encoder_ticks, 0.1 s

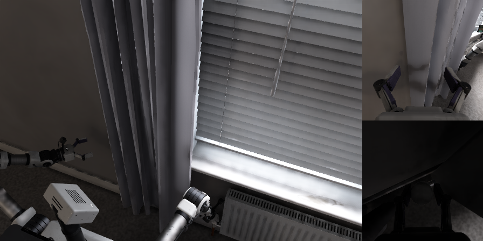R joints 102 13 81 48 9 -39, 664 -386 206, 41 -17 -89, -39 -92 0, 53. L joints 169 59 130 99 -24 6, 536 274 669, 74 -67 -7, -67 -74 -2, 96. Torso joints 128. Camera -379 -598 2021, 66 27 -70, 38 -92 1
3205,2193,2969,2591,2151,1602,53,3976,2722,3529,3175,1775,2116,96,128

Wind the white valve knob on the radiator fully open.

3203,2180,2961,2748,2166,1507,58,3975,2721,3528,3175,1774,2117,96,128
